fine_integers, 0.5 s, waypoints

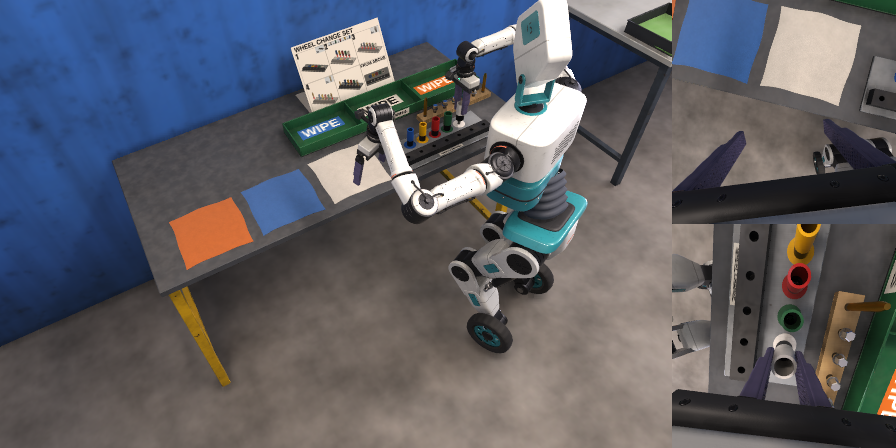R 407 -173 906, 0 0 -100, 93 -36 0, 33. L 414 410 1019, 21 0 -98, 0 -100 0, 128. Base. Camera -424 1416 2264, 47 -46 -76, -76 -64 -8
40665,-17324,90561,-25923,-17730,66,3314,41433,40967,101889,31233,22,3258,12800,0,0,0

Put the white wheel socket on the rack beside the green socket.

40790,-17482,89930,-26004,-17638,-20,0,41426,40970,101890,31266,15,3222,12800,-32,0,0
